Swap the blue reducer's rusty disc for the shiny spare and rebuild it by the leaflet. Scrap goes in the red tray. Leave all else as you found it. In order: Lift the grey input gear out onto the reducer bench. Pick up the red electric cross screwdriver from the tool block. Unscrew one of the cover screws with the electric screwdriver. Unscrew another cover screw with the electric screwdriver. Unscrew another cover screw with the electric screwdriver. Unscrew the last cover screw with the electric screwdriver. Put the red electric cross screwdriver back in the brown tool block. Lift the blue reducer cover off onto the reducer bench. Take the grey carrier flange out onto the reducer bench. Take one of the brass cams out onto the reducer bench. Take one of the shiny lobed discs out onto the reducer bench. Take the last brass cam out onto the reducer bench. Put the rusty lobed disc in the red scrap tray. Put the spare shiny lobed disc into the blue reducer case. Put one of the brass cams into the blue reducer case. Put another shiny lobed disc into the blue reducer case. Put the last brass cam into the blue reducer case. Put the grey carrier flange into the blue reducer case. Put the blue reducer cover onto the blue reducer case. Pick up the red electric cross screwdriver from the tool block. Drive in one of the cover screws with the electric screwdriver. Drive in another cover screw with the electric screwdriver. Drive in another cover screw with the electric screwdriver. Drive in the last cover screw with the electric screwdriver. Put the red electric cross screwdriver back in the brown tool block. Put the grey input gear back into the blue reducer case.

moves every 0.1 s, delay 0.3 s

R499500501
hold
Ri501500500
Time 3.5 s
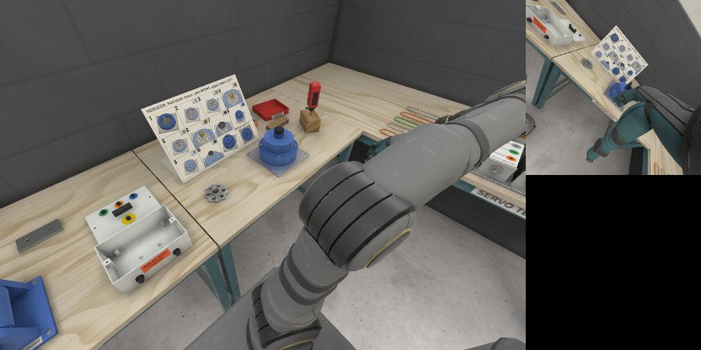C545 R568587341500600500433500574080t513490603i520589604m505590605e521547284

Rm501500500
Ri502500500m502500500
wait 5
B500497500
B498490500
B497480501
B495470501
B494461502
R501500502 B492452502
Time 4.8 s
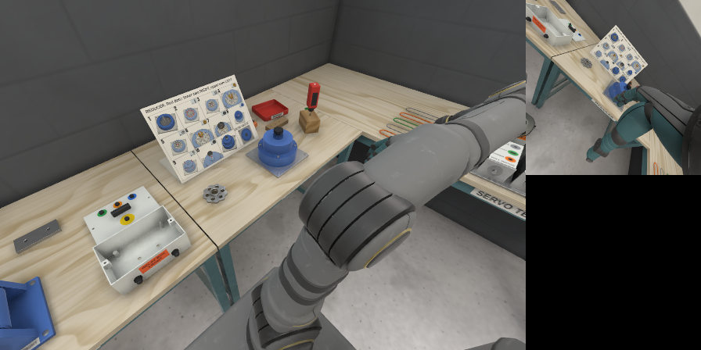C545 R569587342500600500433500574080t513490603i520589604m505590605e521547284

B491445502
B490438502
B490433503
B489430503
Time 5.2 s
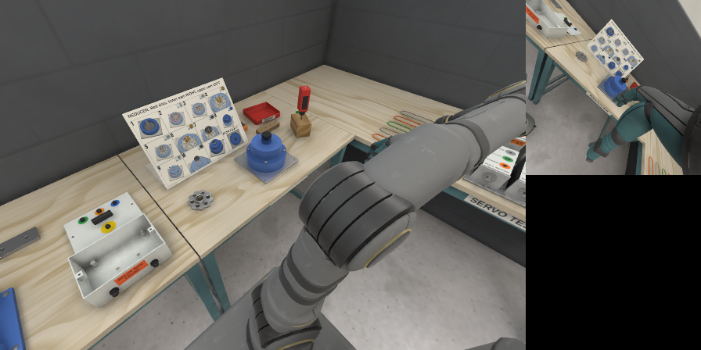C545 R573588344500600500432500574080t513490603i520589604m505590605e524548285

B489428503
B489428503
B489429503
B489432503
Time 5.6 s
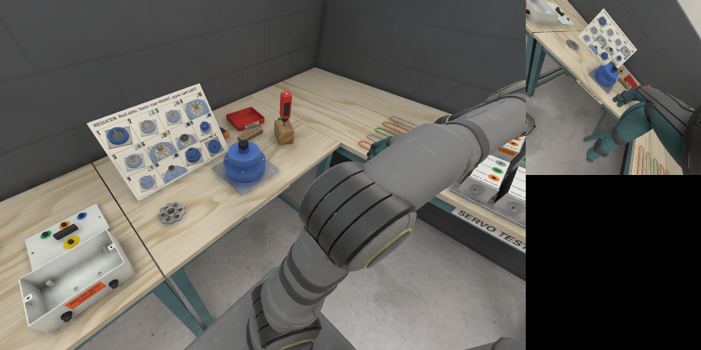C545 R572589344500600500433500574080t513490603i520589604m505590605e522550285

B490436503
B491442503
B492449502
B493457502
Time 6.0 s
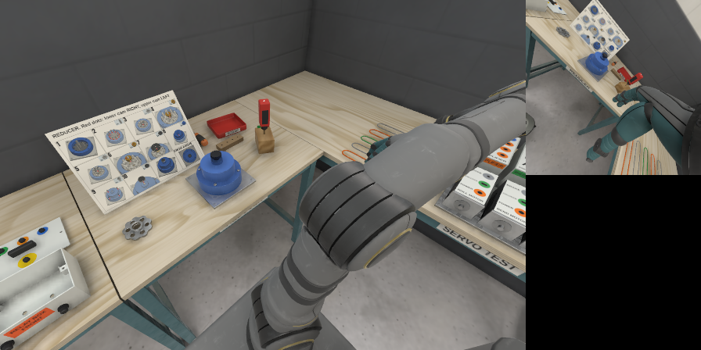C545 R575587347500600500432500573080t513490603i520589604m505590605e526548288

B495466501
B496476501
B498486501
hold
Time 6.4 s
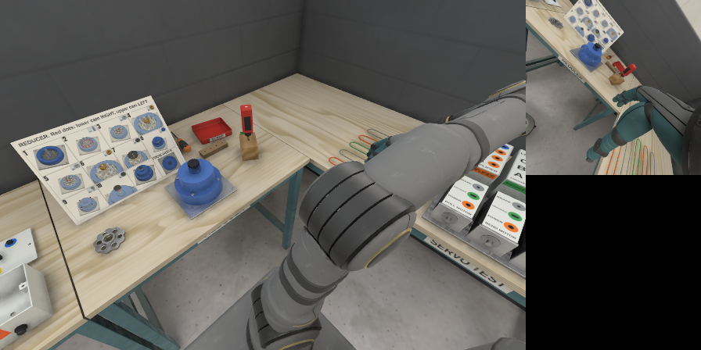C545 R570589341499600500434500575080t513490603i520589604m505590605e521549283

hold
hold
hold
hold
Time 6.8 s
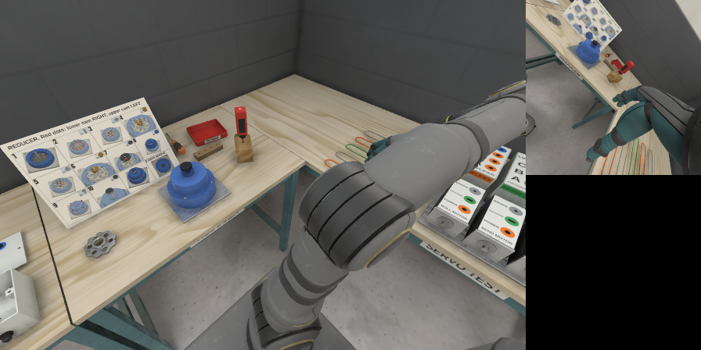C546 R571585340500600500433500574080t513490603i520589604m505590605e524546282

hold
R495500505t500502501i500495501m500498500
R489500512t500507501i500490501m500492500
R478500523t500512501i500486501m500488500
R468500533t500512501i500488500m500488500
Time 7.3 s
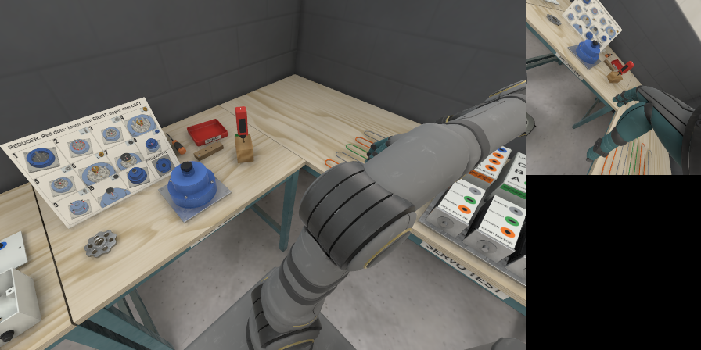C545 R571589342500600500433500574080t513490603i520589604m505590605e524549284

R458502540i500496500m500489500
R452505543t500505499i500496500m500495500
R447508543t500503498i500498500m500496500
R445510541t500498500i500497500m500497500
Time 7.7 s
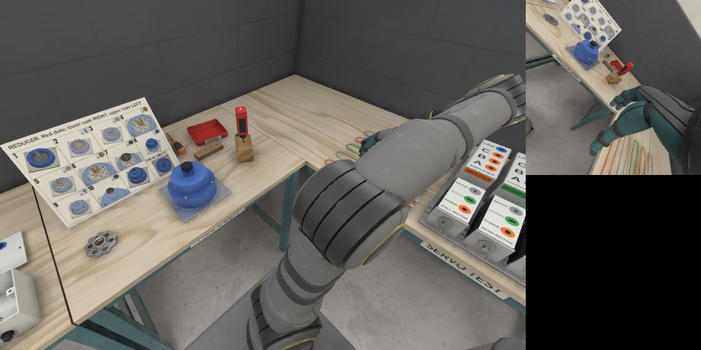C545 R565589348500600500433500574064t513500606i520575606m505578605e522549285

R444512539t500512500i500491500m500491499
R443513537t500501500i500501500m500499500
R442515535t501514498i500495499m500495499
R441515533t500497499i500504499m500504500
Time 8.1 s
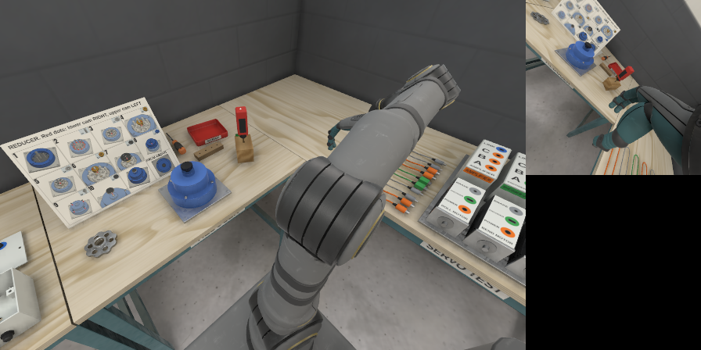C545 R545591361500600500433500574054t513505605i520571606m505572605e515548285

R441517531i500503500
R441517530
R440519528
R439519527
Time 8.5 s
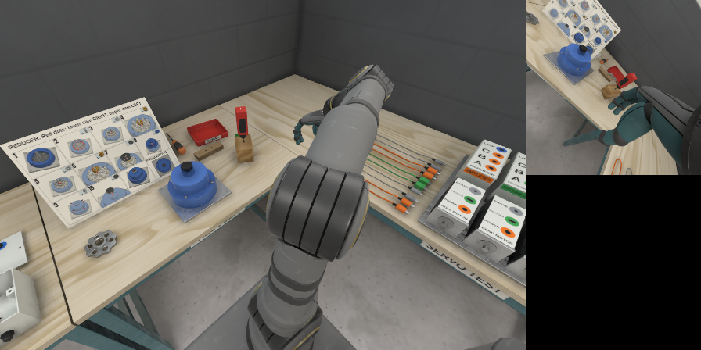C545 R526596373500600499433500574040t513514604i520567605m505567605e512548286

R439520525
R439520524e508505519
R438520522e508506523
R437520520e506508526
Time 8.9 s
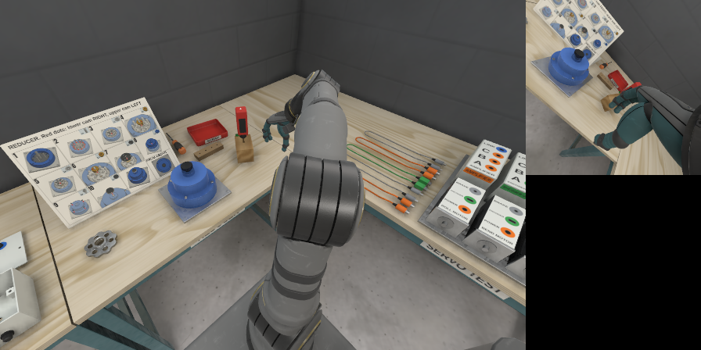C545 R505602383500600499433500574051t513508604i520571605m505571605e512549289

R437520518
R436521517
R436521515
R435521513
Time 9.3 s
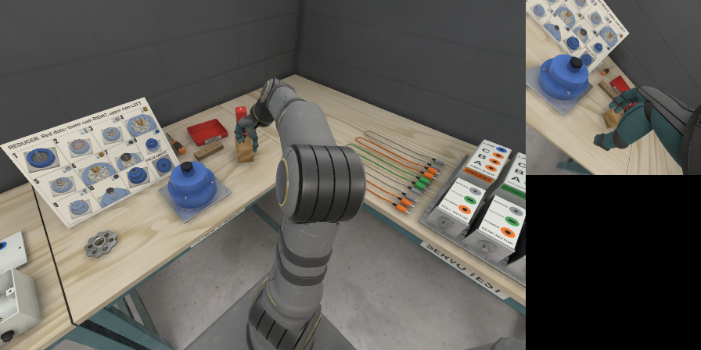C545 R484610390500600499433501574051t513508604i520571605m505571605e515551297

R435520510
R436520508
R439518505
R445516503
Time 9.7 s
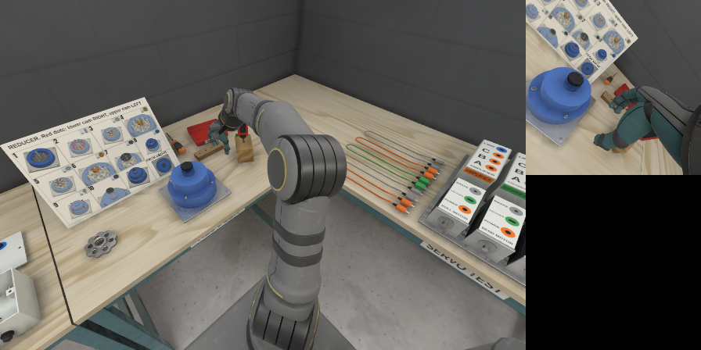C545 R462617395500600499433501574051t513508604i520571605m505571605e512555307

R457512501
R471508500
R485504500
hold
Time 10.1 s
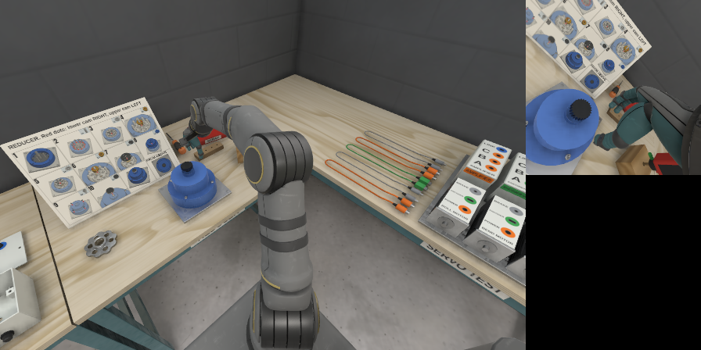C545 R440623397500600499433501574051t513508604i520571605m505571605e503560316

hold
R500500500
hold
R500500499
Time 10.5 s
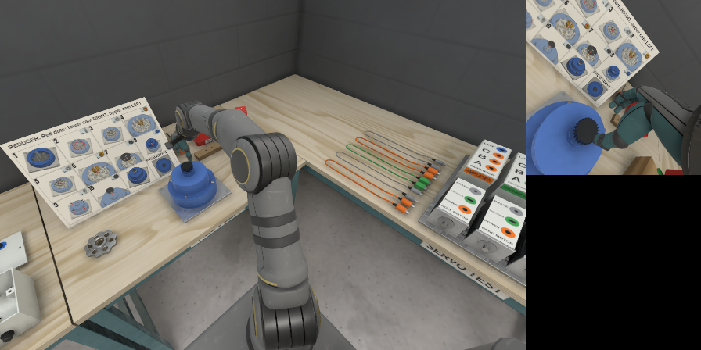C545 R433625397500600500433500574051t513508604i520571605m505571605e499562318

R501501496
R503503491
R504505486
R504508484500499500500
R503512488
R502517493
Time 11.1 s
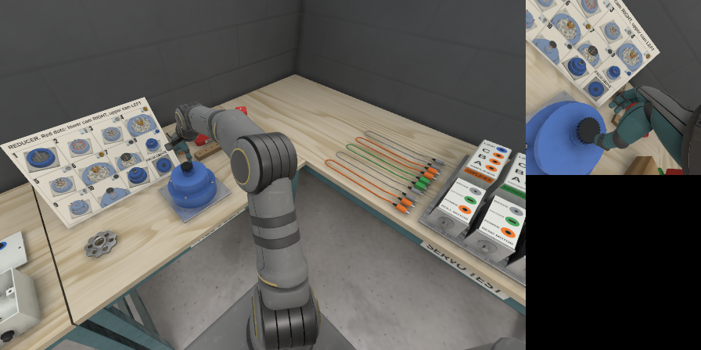C545 R433626396500600500433500574051t513508604i520571605m505571605e499562317

R500517498
R500515499
R500509500
hold
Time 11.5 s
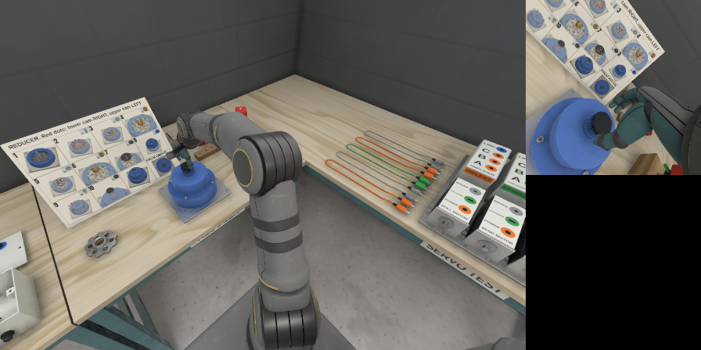C545 R434629391500600500433500574051t513508604i520571605m505571605e500560315

hold
Rt500504500i500498500m500498500
Rt500506500i500496500m500495500
Ri500495500
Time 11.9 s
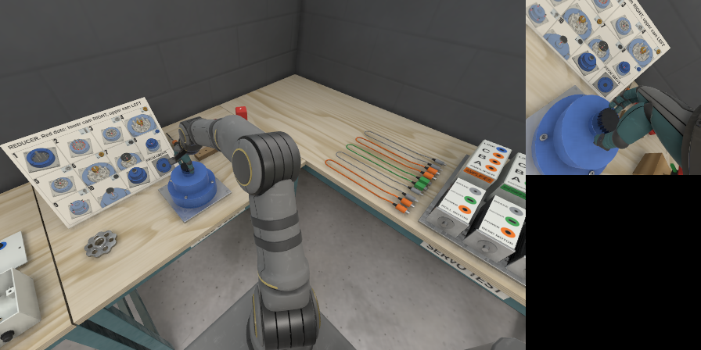C545 R434633391500600500433500574051t513508604i520571605m505571605e500560316

Rt500505500i500495500m500495500
Rt500504500i500495500m500495500
Rt500504500i500495500
Rt500504500i500495500m500498500
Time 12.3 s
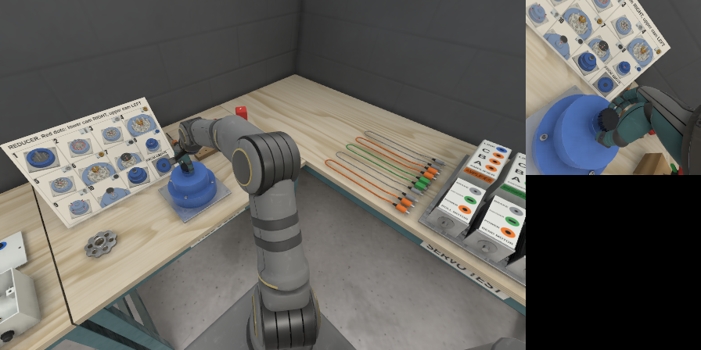C545 R434633391500600500432500574041t513513604i520567606m505567605e500560316

Rt500505499i500497499m500498499
Rt501519496i499491498m500491498
Rt503531490i498485496m500485495
Rt502526492i499487497m500487496
Rt502525493i499487497
Rt502524493
Rm499487496
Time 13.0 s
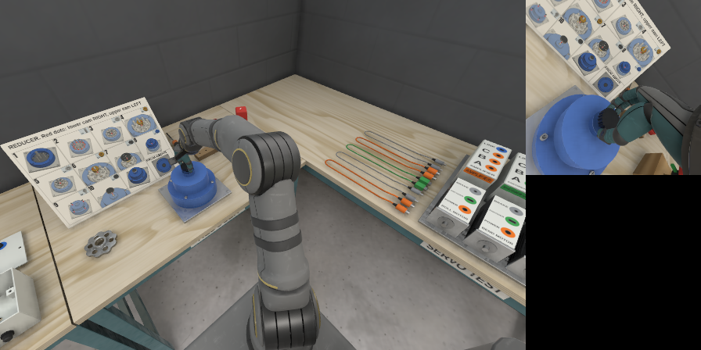C545 R434633391500600500433500574033t513517604i521562605m506563605e500560316

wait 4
R500498501t502526492i498486497m500487496
R500497501
R500495501t502527491m500486496
R500494501t502530490i498485496m500485495
R500493500t503533487i497483495m500484494
R500492500t503535486i497482495m500483494
R501492500
R500496501
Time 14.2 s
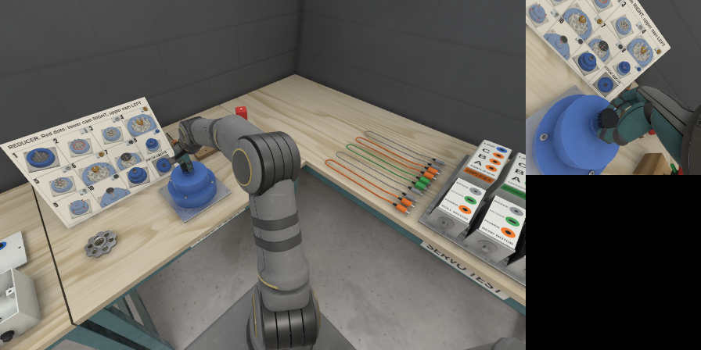C545 R434633391500600500432501574032t513517604i521562605m505562605e500560315

R500497500
R500497500
hold
hold
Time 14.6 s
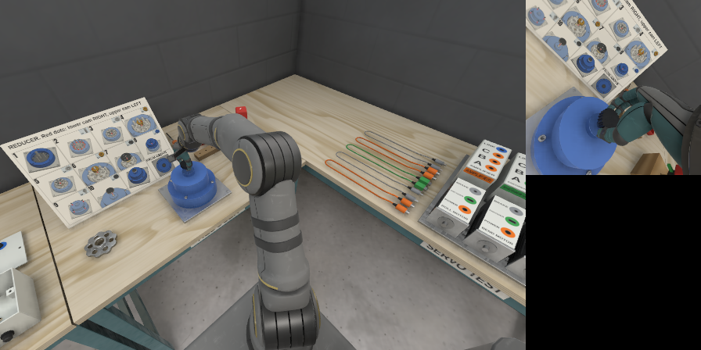C545 R434631391500600500433500574032t513517604i520562605m505562605e500560315

hold
R500494500
R501489501
R507487503
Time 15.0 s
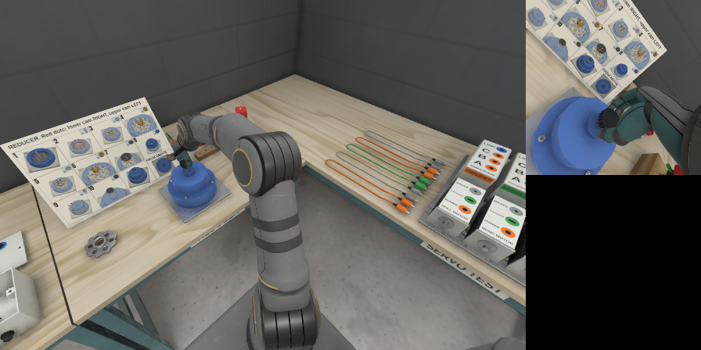C545 R434630391500600500432500574032t513517604i520562605m505562605e500560315

R515490508
R528495515
R540500522
R549510527
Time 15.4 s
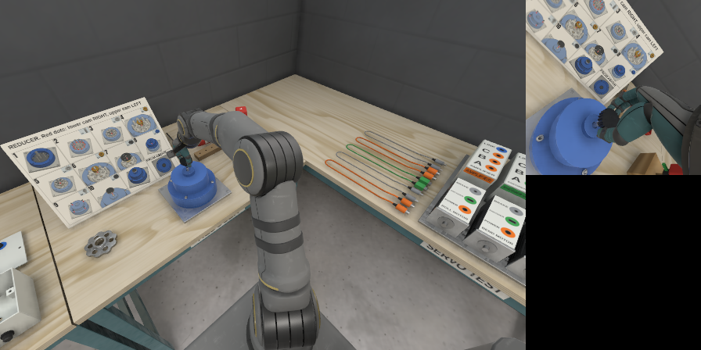C545 R435627392500600500433500574032t513517604i520562605m505562605e500559314

R553521529
R550534527e526517520
R546543524t502534486e526521522
R538550521
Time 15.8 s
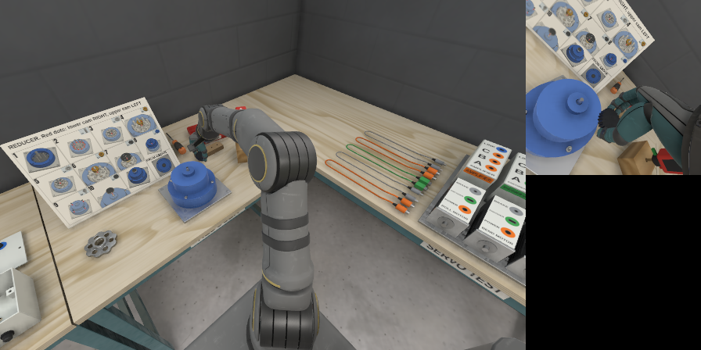C545 R448628399500600500432500574032t513517604i520562605m505562605e506560316

R533554518
R525555514
R519552510
R511541506
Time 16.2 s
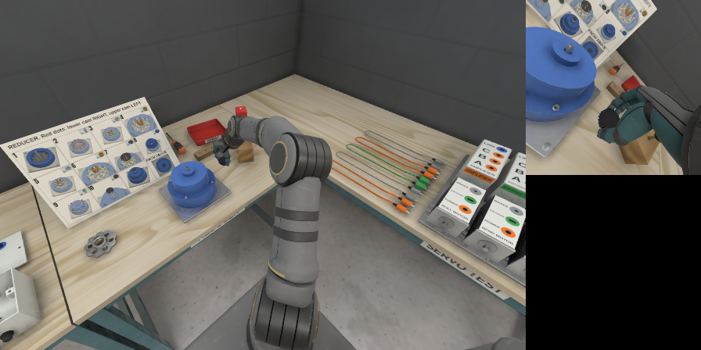C545 R464643407500600500432500574032t513517604i520562605m505562605e514566323

R505529502
R502515501
hold
hold
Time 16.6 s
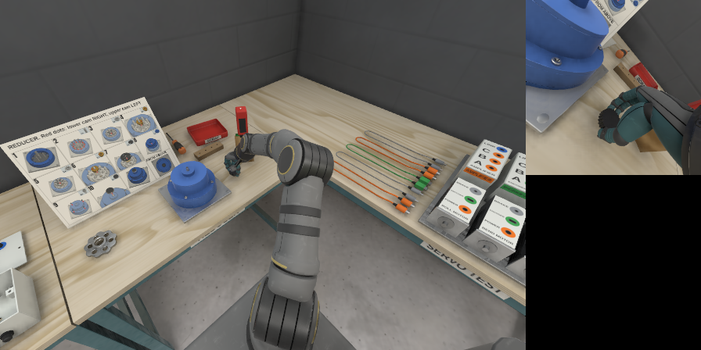C545 R470660411500600500432500574032t512517604i520562605m505563605e518576330

hold
Rt501518495i499491498m500491497
Rt500500501i500499500m500499500
Rt500499500i500501500m500501500
Rt500499500i500502500m500502500
Rt500499499i500502500m500502500
Rt500498499i500502500m500502500
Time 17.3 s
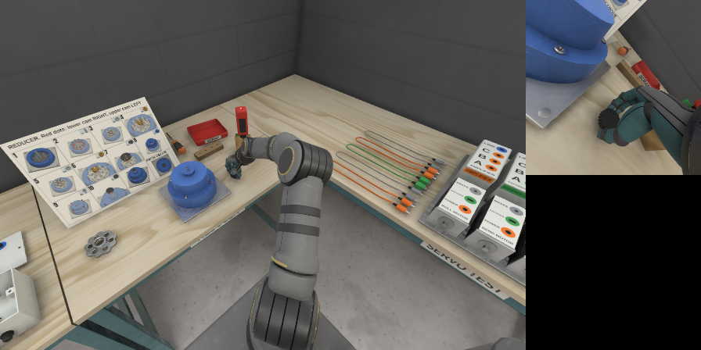C545 R470663411500600500432500574034t512516604i520562605m505563605e519577332

Rt500491500i500508500m500508500
Ri500508500
Rt500495500i500505500m501504500
Ri500501500
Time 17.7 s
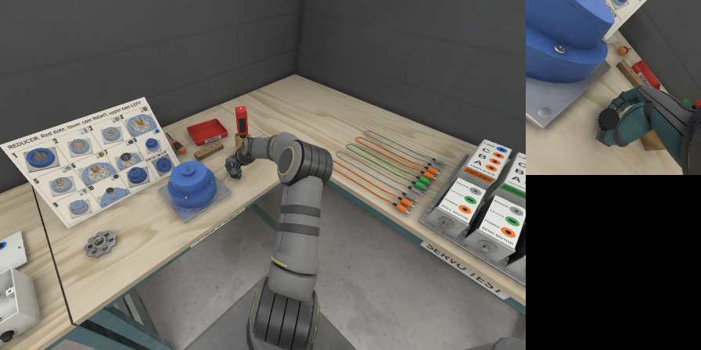C545 R470663411500600500432500574038t512514604i520565605m505565605e519577332

R500497500
R500491500
R500484499
R500478499
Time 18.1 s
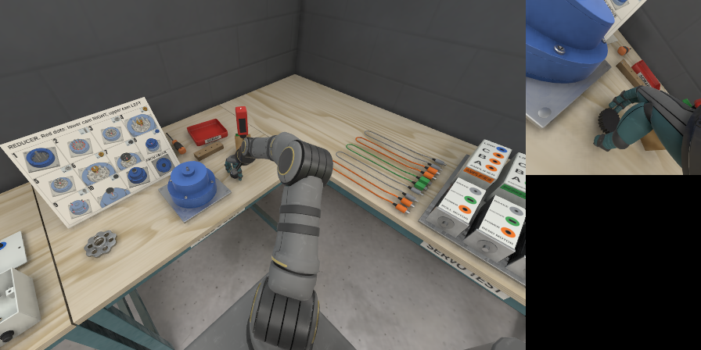C545 R470663411500600500432500574052t512507604i520572605m505572605e519577332

R504474495
R511473488
R519472478
R527470470
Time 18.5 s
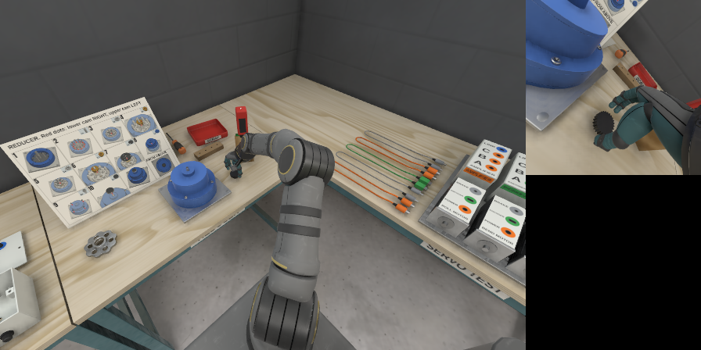C545 R470657411500600500433500574051t512507604i520571605m506571605e519575330

R531468466
R532469465
R528474470
R520482478
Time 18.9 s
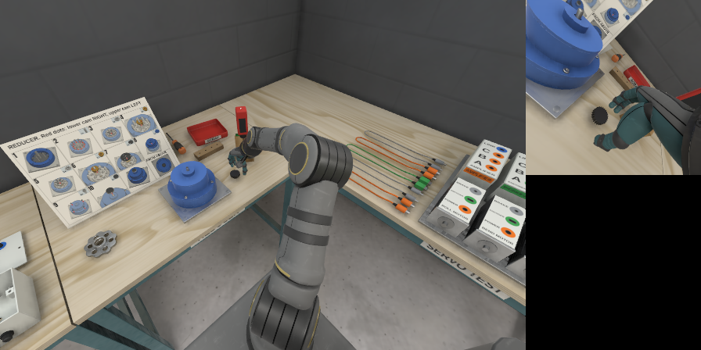C545 R477647403500600500433500574051t512507604i520571605m506571605e523567322

R512490487
R505496494
R502498498
hold
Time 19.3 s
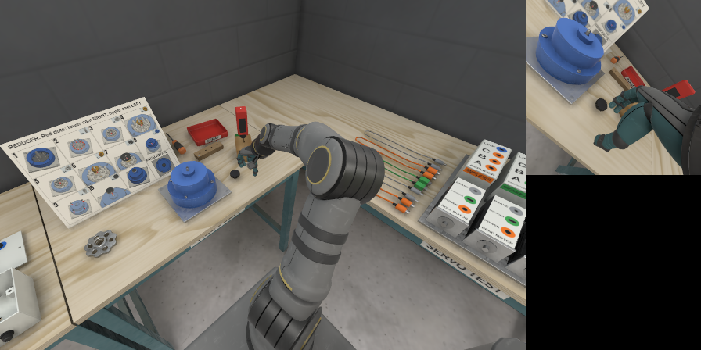C545 R486639394500600501433499574051t512507604i520571605m506571605e527559309

hold
hold
B501497500
B505489500
B511477501
